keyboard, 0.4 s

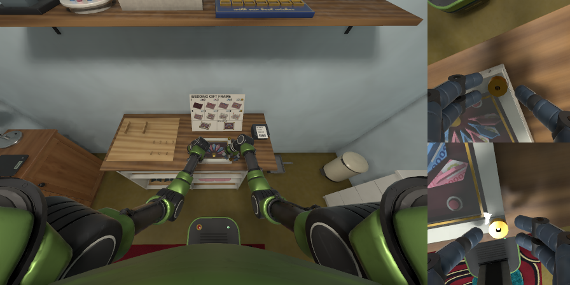R 120 908 433, 6 100 0, 100 -6 -8, 37, tips 0 -27 146, 12 27 146, -12 27 146. L -120 909 434, 5 100 -2, -89 5 46, 38, tips 0 28 145, 12 -27 146, -12 -27 147. Base. Head 0 57. Camera 1786, 0 85 53, 100 0 0

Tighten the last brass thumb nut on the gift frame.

R> d1 s2 q49 L> r1 s2 q49
